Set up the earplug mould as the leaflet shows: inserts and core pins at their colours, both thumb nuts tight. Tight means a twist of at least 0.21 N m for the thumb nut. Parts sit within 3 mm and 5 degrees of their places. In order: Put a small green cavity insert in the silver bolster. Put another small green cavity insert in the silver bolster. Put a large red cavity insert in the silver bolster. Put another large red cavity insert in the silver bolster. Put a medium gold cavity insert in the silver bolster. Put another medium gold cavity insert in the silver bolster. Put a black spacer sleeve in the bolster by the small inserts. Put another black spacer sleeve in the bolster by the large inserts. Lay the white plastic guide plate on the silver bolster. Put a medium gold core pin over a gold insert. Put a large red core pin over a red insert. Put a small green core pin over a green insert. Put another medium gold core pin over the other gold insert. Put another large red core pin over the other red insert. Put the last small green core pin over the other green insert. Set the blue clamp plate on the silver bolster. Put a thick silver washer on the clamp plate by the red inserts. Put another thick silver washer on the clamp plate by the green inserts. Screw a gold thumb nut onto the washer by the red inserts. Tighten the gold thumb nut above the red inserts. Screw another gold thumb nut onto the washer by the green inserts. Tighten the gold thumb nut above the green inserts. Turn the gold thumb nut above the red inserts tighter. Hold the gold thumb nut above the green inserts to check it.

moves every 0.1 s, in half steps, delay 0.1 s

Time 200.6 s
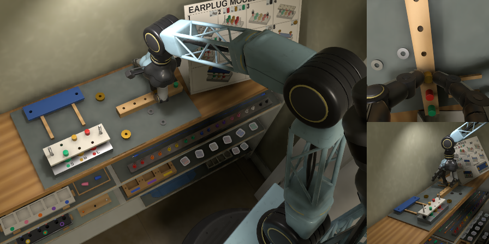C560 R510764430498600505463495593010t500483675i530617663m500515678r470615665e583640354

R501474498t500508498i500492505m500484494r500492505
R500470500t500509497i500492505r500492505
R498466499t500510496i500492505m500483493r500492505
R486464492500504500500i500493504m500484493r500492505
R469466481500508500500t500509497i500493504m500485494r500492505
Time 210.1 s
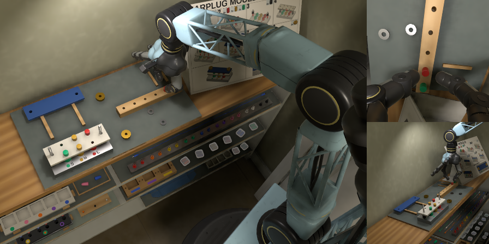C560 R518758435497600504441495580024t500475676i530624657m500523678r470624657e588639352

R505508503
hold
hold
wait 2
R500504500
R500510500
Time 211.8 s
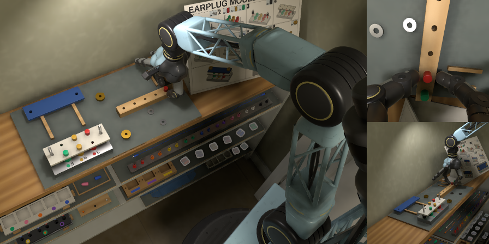C560 R519765435497600504441495580024t500475676i530624657m500523678r470624657e586640355

Rt500504500m500496500
Rt500506500m500495500
Rm500495500
Rt500501500m500495500
Rt500505498i500499501m500493498r500498501
Rt500508498i500497502m500491497r500495504
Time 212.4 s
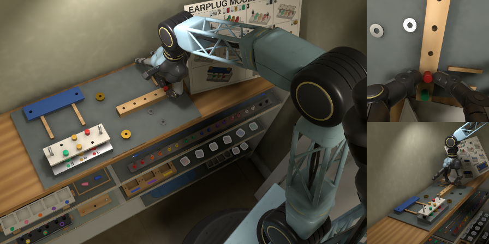C560 R519765435497600504441495580015t500479676i530624657m500517678r470624657e586640355

Rt500509497i500495504m500491496r500493506
Ri500494505m500490496
R500498500t500507497i500492506m500488495r500493505
R500492500t500507498i500492506m500486495r500492506
R500484500t500508497i500492506m500485494r500492505
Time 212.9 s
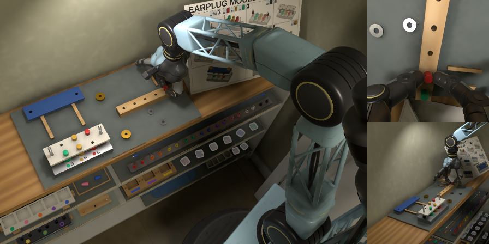C560 R519765435497600504441495580010t500483675i530615665m500516678r470614665e586640354

R500478500i500492505m500485494r500492505
R500474500t500510496i500492505m500484493r500492505
R500470500i500492505r500492505
R495466497500498500500i500492505m500485494r500492505
R484466488498494499500t500509497i500492504r500492504
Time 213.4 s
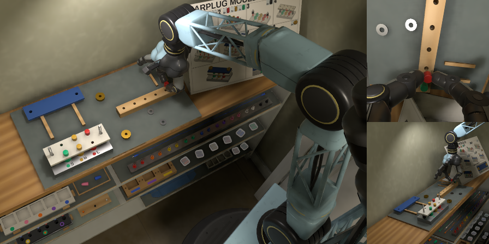C560 R518757435497600504440495580009t500483675i530603672m500515677r470602673e588639352

R467472477500490500500m500486494r500494503
R450482467500486500500
R441488462500484500500i500496501r500497501
R437490461500482500500
R438490460500482500500i500498501m500487495r500498501
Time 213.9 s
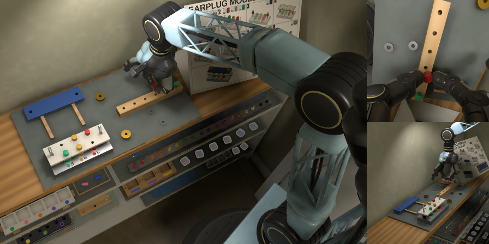C560 R505752426496600504430495572009t500483675i530595676m500515677r470595676e586639350

R438492460499482502500
R438492460499482502500
R438490460500482500500
R436490458500482500500
R436488458499482502500
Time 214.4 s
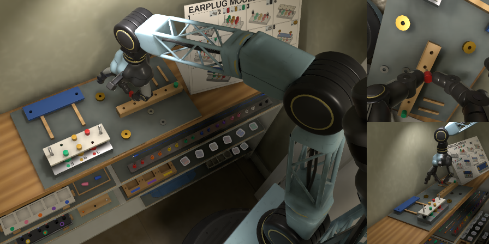C560 R488749415496600503419495559009t500483675i530595676m500515678r470595676e580640351

R438490460499484502500t500508497m500488495
R436490458501482503500
R440492456502478501500
R447492453500474500500
R450494451499470502500
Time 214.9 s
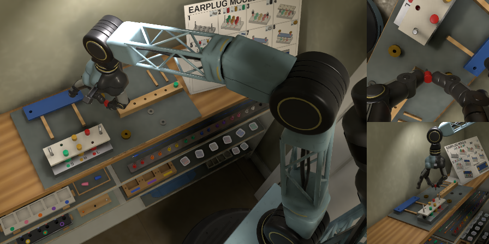C560 R472747403495600502409494542009t500483675i530595676m500515678r470595676e574642352

R453494450499466502500
R464496447499470502500
R481500444500478500500
R500502439500488500500
R513506437
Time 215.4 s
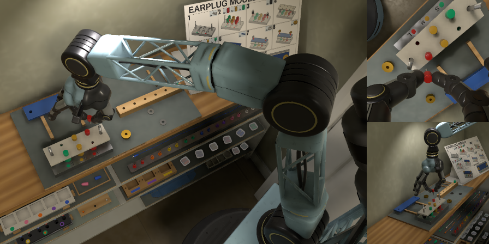C560 R465747388494600501402494520009t500483675i530595676m500515678r470595676e572642349

R515514448499500502500
R509522466
R503526483
R501520494
R500510500
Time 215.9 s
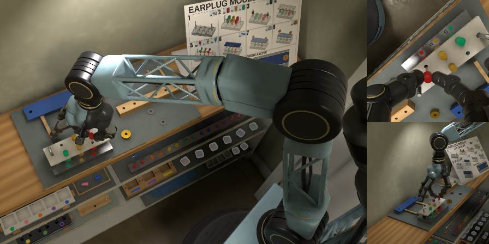C560 R467752380494600501402494520009t500483675i530595676m500515678r470595676e574641346

hold
R500500500
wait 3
R500502500
R500504500
R503504499
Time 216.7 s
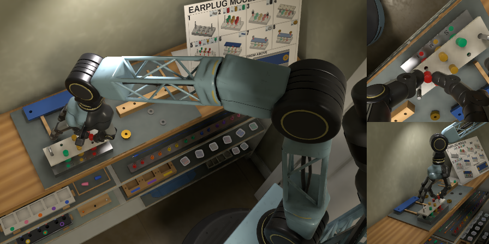C560 R467753380493600501402493520009t500483675i530595676m500515678r470595676e574641347

R503504499
R500506500
R500508500
R500508500
R502508501
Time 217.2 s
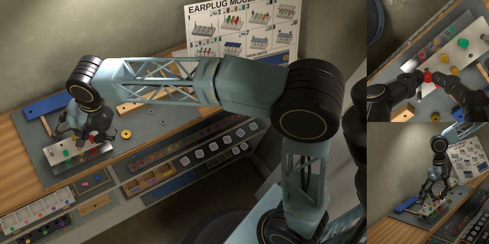C560 R467754380493600501402493520009t500483675i530595676m500515678r470595676e573641347

R500508500
R500508500
R500508500
R500508500
R500506500
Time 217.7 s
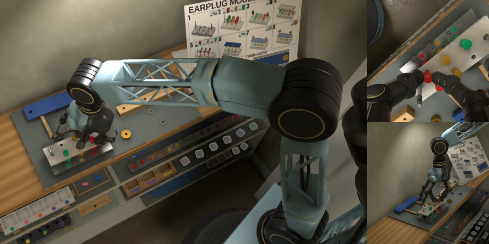C560 R467757380494600501402494520009t500483675i530595676m500515678r470595676e573642347

R500506500
hold
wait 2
Rt500504499m500494498
Rt500501500m500499500
Rt500499500m500501500
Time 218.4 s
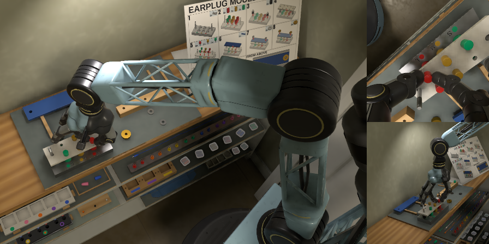C560 R467757380493600501402493520010t500482676i530595676m500516678r470595676e573642347

hold
Rt500499499m500500499
Rt500499500m500501500
Rt500495500i500502499m500505500r500502499
Rt500493500i500515492m500506500r500515492
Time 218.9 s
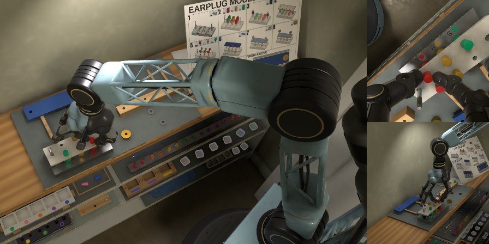C560 R467757380493600501402493520014t500481675i530595676m500518678r470595676e573642347

Rt500495500i500520489m500504500r500517491
Ri500520488r500520488
Ri500516489r500516489
Ri500510491r500513490
Ri500507494r500508493
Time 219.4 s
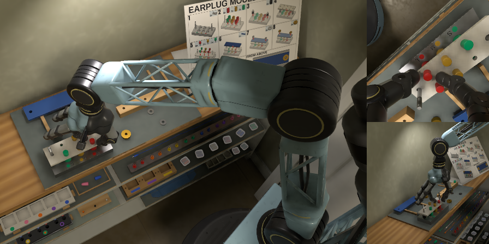C560 R467757380493600501402493520024t500475676i530619662m500522678r470618662e573642347

hold
Rr500502498
Rr500504496
hold
R500496500
R500488500
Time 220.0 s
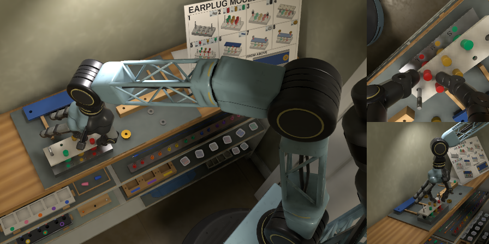C560 R467757380494600501402494520024t500475676i530624657m500522678r470622660e573642347

R500476500r500503497
R502466501
R505458510501504498500
R511454523503510499500
R516460543503518499500r500503497
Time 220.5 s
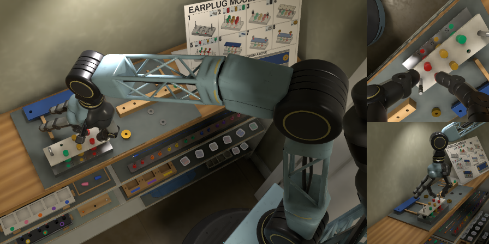C560 R468748383494600502403493523024t500475676i530624657m500522678r470621661e576640346

R524478560504526498500
R528496569505532496500
R533498569505532496500r500503497
R540500565505526496500
R552508557502516497500r500503497
